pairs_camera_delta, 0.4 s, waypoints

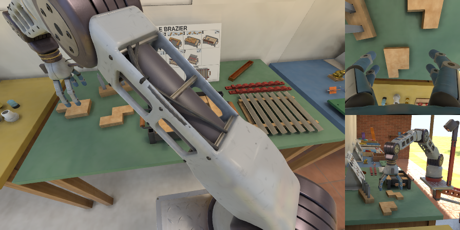R -407 -94 585, 1 65 76, 22 74 -64, 115, tips 18 -65 146, 18 65 147, -18 65 147, -18 -65 147. Base. Camera 503, 0 -65 -76

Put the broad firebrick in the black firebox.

position x=-68 y=+35 z=+51 rotation rx=+0.0 ry=-0.7 rz=-0.1 grip=+2 thumb thumb_x=+0 thumb_y=-1 thumb_z=+0 index index_x=+0 index_y=+1 index_z=+0 middle middle_x=+0 middle_y=+1 middle_z=+0 ring ring_x=+0 ring_y=-2 ring_z=+0 | base forward=+0 left=+0 turn_left=+0.0
